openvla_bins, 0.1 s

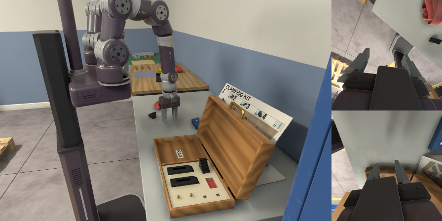R 19 46 1067, 1 92 39, 92 -17 36, 45. L -293 -281 1433, 2 91 41, 59 32 -74, 94. Base. Camera 572, -1 -91 -40

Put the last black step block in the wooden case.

121 122 144 127 125 127 122 128 128 128 128 128 128 255 128 128 128
